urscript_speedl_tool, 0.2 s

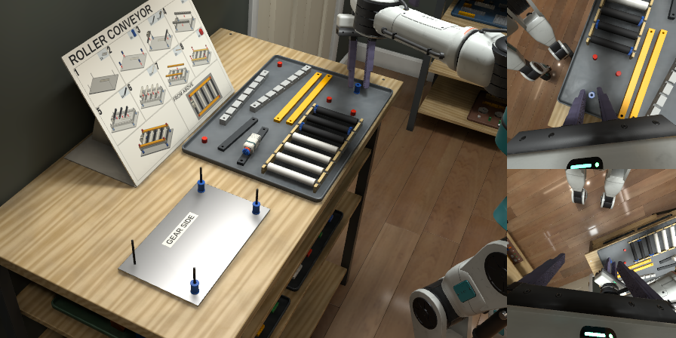R 446 629 1385, 0 100 0, -86 0 -51, 128. L 303 877 1393, 0 94 -34, -100 0 -1, 28. Base. Camera 1732, 3 64 76, 100 -4 0

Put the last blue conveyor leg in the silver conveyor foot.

speedl(in_tool([0.000, 0.000, 0.000, 0.00, 0.00, 0.00]), a=5) # right
rq_move(0) # right
speedl(in_tool([-0.016, -0.001, 0.046, 0.00, 0.00, 0.00]), a=5) # left
rq_move(200) # left
set_base([0.000, 0.000, 0.00])
